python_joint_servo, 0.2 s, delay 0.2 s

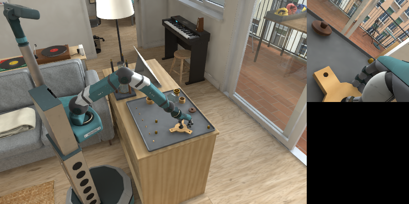R joints 36 53 88 0 0, 608 -377 30, 3 -2 -100, 81 -58 4, 21, tips 15 28 124, 21 63 125, 4 64 125. Torso joints 627. Base. Camera -251 -1056 1094, 51 60 -62, 74 -67 -4
arm.servo_j([0.625, 0.919, 1.544, -0.003, -0.001])
arm.gripper.move(0.021)
arm.move_thumb(0.015, 0.028, 0.124)
arm.move_index(0.021, 0.063, 0.125)
arm.move_middle(0.004, 0.064, 0.125)
torso.move(0.627)
base.move(0.000, 0.000, 0.000)

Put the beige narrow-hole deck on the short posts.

arm.servo_j([0.624, 0.899, 1.546, 0.016, 0.000])
arm.gripper.move(0.006)
arm.move_thumb(0.017, 0.045, 0.119)
arm.move_index(0.020, 0.052, 0.122)
arm.move_middle(0.004, 0.058, 0.123)
